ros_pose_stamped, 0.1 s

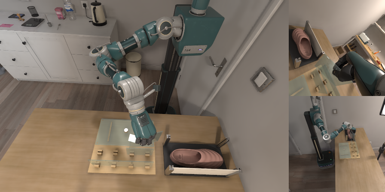R 525 -312 271, 5 -2 -100, 92 38 4, 0, tips 17 41 124, 21 55 125, 5 52 125, -13 49 121, -27 49 109. Base. Camera 739 -377 802, -62 13 -77, 14 99 5
pose: {position: {x: 0.5254, y: -0.3123, z: 0.2712}, orientation: {x: 0.555, y: 0.832, z: 0.005, w: 0.026}}
gripper: {position: 0.0000}
thumb: {thumb_x: 0.0170, thumb_y: 0.0414, thumb_z: 0.1237}
index: {index_x: 0.0207, index_y: 0.0548, index_z: 0.1255}
middle: {middle_x: 0.0049, middle_y: 0.0519, middle_z: 0.1250}
ring: {ring_x: -0.0129, ring_y: 0.0494, ring_z: 0.1206}
little: {little_x: -0.0274, little_y: 0.0486, little_z: 0.1087}
base: {forward: 0.0000, left: 0.0000, turn_left: 0.000}

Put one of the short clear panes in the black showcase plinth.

pose: {position: {x: 0.5379, y: -0.2455, z: 0.2723}, orientation: {x: 0.473, y: 0.881, z: 0.007, w: 0.034}}
thumb: {thumb_x: 0.0188, thumb_y: 0.0764, thumb_z: 0.1037}
index: {index_x: 0.0198, index_y: 0.0326, index_z: 0.1144}
middle: {middle_x: 0.0048, middle_y: 0.0407, middle_z: 0.1186}
ring: {ring_x: -0.0124, ring_y: 0.0476, ring_z: 0.1192}
little: {little_x: -0.0265, little_y: 0.0487, little_z: 0.1086}
